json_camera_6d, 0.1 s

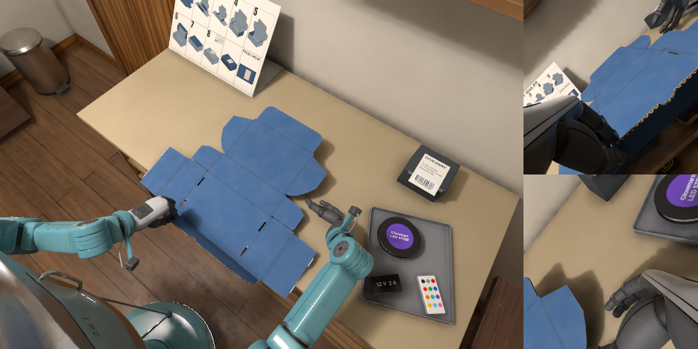R 149 80 843, -58 -51 63, 65 18 74, 52, tips 15 13 124, 21 80 126, 4 80 125. L -247 116 840, 15 30 94, -60 79 -16, 0, tips 16 -41 124, 22 -52 125, 4 -53 125. Base. Camera 833, 1 -49 -87
{"right": {"position": [0.149, 0.080, 0.843], "rotation": [0.496, -0.838, -0.228, 0.648, 0.183, 0.739], "gripper": 0.052, "thumb": [0.015, 0.013, 0.124], "index": [0.021, 0.080, 0.126], "middle": [0.004, 0.080, 0.125]}, "left": {"position": [-0.247, 0.116, 0.840], "rotation": [0.788, 0.540, -0.296, -0.598, 0.786, -0.159], "gripper": 0.000, "thumb": [0.016, -0.041, 0.124], "index": [0.022, -0.052, 0.125], "middle": [0.004, -0.053, 0.125]}, "base": [0.000, 0.000, 0.000]}

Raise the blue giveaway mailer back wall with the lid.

{"right": {"position": [0.116, 0.067, 0.860], "rotation": [0.496, -0.838, -0.228, 0.648, 0.182, 0.739], "gripper": 0.052, "thumb": [0.015, 0.013, 0.124], "index": [0.021, 0.080, 0.125], "middle": [0.004, 0.080, 0.125]}, "left": {"position": [-0.247, 0.117, 0.841], "rotation": [0.787, 0.541, -0.297, -0.600, 0.783, -0.163], "gripper": 0.000, "thumb": [0.020, -0.077, 0.103], "index": [0.019, -0.029, 0.112], "middle": [0.005, -0.042, 0.118]}, "base": [0.000, 0.000, 0.000]}
